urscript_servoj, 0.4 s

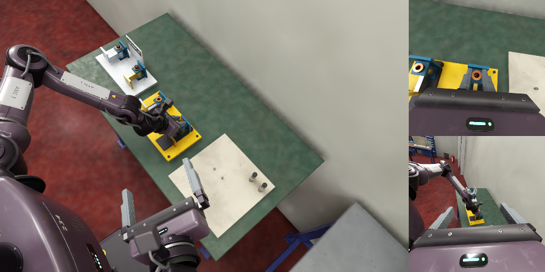R joints 71 46 -8 144 -77 17 -75, 318 -19 1462, 31 88 -36, 93 -20 30, 110. L joints 72 65 -108 108 -19 -44 -64, 549 290 979, 67 9 -74, 13 -99 0, 23. Torso joints 886. Camera 289 -165 1929, 28 33 -90, 81 -59 4
servoj([1.2420, 0.8027, -0.1408, 2.5112, -1.3433, 0.3004, -1.3156]) # right
rq_move(0) # right
servoj([1.2575, 1.1294, -1.8875, 1.8768, -0.3272, -0.7599, -1.1253]) # left
rq_move(202) # left
set_torso([0.886])

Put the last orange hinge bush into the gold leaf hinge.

servoj([1.2551, 1.1236, -1.8877, 1.8735, -0.3250, -0.7620, -1.1247]) # left
rq_move(254) # left
